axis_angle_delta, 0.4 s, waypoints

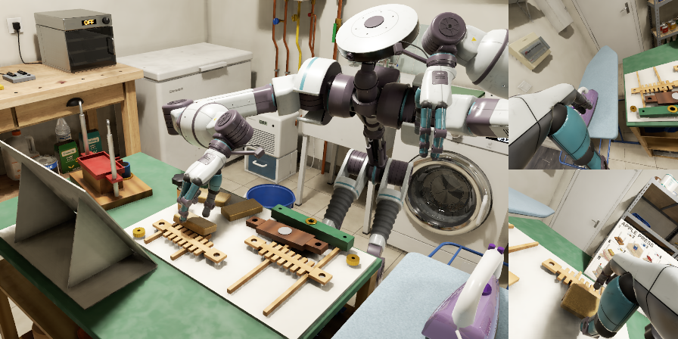R 780 -228 59, 30 -6 -95, 95 -11 30, 42, tips 21 15 153, 21 101 155, 9 54 93. L 514 252 286, 0 0 -100, -94 -34 0, 119, tips 21 14 152, 30 -130 154, 6 -130 154. Camera 1583 394 684, -78 -44 -44, -50 87 3

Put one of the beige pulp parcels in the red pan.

right position: 0.0 0.1 -1.3; rotation: 0.98 -0.09 0.15 0.1; gripper: 3.0; thumb: 0.0 1.0 0.0; index: 0.0 -0.8 0.0; middle: 0.0 0.0 0.0
left position: 0.0 0.0 0.0
